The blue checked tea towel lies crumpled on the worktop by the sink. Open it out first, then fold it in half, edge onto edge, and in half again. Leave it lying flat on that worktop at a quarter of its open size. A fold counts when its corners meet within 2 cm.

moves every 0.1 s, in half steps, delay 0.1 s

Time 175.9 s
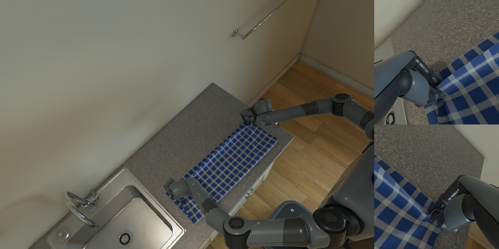C559 R556835447515598486430521568000t514540623i524549625m506551626r487548621e655770426 L452835346515598486570479432000t515458623i524450625m506450626r487453621e518739283

hold
Rt506530485i499482491m500489494r500502500 Lt505473486i499518491m500510494r500498500
Rt504512494i500497498m500502498r499511501 Lt503491496i500503498m500497498r499489501
Rt503488500i502517501m500516499r498520501 Lt502514500i501485501m500479501r498479501
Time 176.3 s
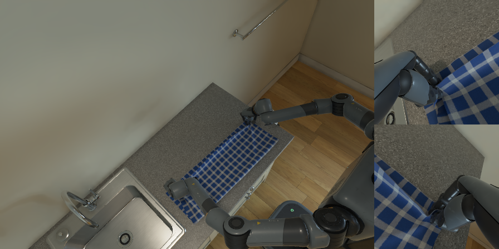C559 R556835447515598486430521568000t514540623i524550625m506552626r487549621e655770426 L452835346515598486570479432000t515458623i524449625m506450625r487451621e518739283

Rt502478501i502522501m500521501r498522500 Lt501524502i502477500m500478500r498478500
Rt503475501i502521500m500516499r499514499 Lt501527501i502476499m500481499r499486499
Rt500486500i501513499m500510499r499509499 Lt500515500i502482498m500486498r499491499
Rt500496500i501505499 Lt500504500i501492499m500489499
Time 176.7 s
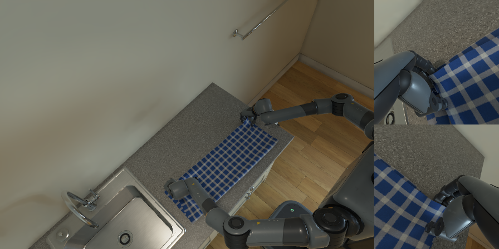C559 R556836447515598486430521568036t517519624i526572625m506572625r485572621e655770426 L452836346515598485570479432038t517481624i526426625m506427624r485428621e518740283

R500500500 Lm500497500
Lm500503501
Lt500494500m500500501r500501500
Lt501490498i500503500m500499500
